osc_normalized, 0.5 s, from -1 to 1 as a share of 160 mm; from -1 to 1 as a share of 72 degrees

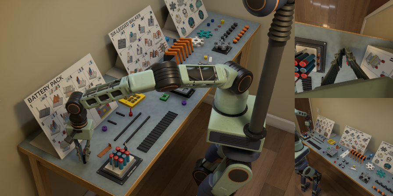R 576 316 41, 0 0 -100, 98 18 0, 13. Base. Camera 46 1272 1173, 21 -76 -61, -96 -27 1

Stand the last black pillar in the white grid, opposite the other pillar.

[-0.248, 0.039, 0.463, 0.003, -0.002, -0.105, 1.00, 0.000, 0.000, 0.000]
